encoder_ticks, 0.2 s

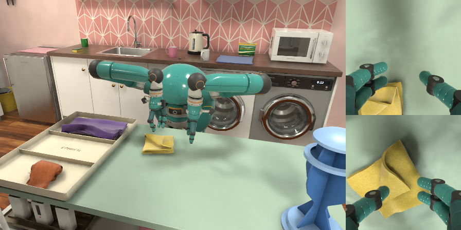R joints 143 51 -81 111 -73 84 104, 444 -1 878, 10 6 -99, -97 24 -8, 40, tips 0 -29 146, 12 28 147, -12 28 147. L joints 138 73 -83 100 -67 93 72, 521 178 899, -1 -5 -100, 97 24 -3, 45, tips 0 32 145, 12 -31 147, -12 -31 147. Torso joints 277. Base. Camera 1433 367 1408, -88 -26 -41, -29 96 1
3674,2629,1121,3307,1218,3004,3234,40,0,-29,146,12,28,147,-12,28,147,3620,2878,1102,3185,1281,3108,2862,45,0,32,145,12,-31,147,-12,-31,147,277,0,0,2048

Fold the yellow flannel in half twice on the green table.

3662,2645,1128,3333,1177,2994,3147,40,0,-30,146,12,28,147,-12,28,147,3620,2878,1102,3185,1281,3109,2862,46,0,32,145,12,-31,147,-12,-30,147,277,0,0,2048
